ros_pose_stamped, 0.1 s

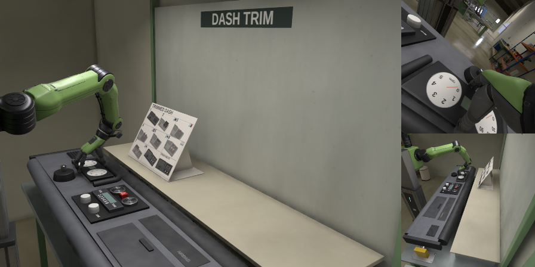R 423 -431 917, 12 0 -99, -15 99 -2, 96, tips 16 -10 124, 21 104 125, 4 102 125, -12 102 122. Base. Camera -1164 -195 1505, 87 -42 -27, -43 -90 1
pose: {position: {x: 0.4229, y: -0.4305, z: 0.9168}, orientation: {x: -0.078, y: 0.995, z: -0.007, w: 0.058}}
gripper: {position: 0.0960}
thumb: {thumb_x: 0.0156, thumb_y: -0.0096, thumb_z: 0.1239}
index: {index_x: 0.0208, index_y: 0.1043, index_z: 0.1247}
middle: {middle_x: 0.0040, middle_y: 0.1023, middle_z: 0.1254}
ring: {ring_x: -0.0124, ring_y: 0.1022, ring_z: 0.1220}
base: {forward: 0.0000, left: 0.0000, turn_left: 0.000}

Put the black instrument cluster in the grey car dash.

pose: {position: {x: 0.4238, y: -0.4304, z: 0.9184}, orientation: {x: -0.077, y: 0.995, z: -0.006, w: 0.058}}
thumb: {thumb_x: 0.0156, thumb_y: -0.0126, thumb_z: 0.1229}
index: {index_x: 0.0208, index_y: 0.1073, index_z: 0.1237}
middle: {middle_x: 0.0040, middle_y: 0.1063, middle_z: 0.1254}
ring: {ring_x: -0.0124, ring_y: 0.1062, ring_z: 0.1220}
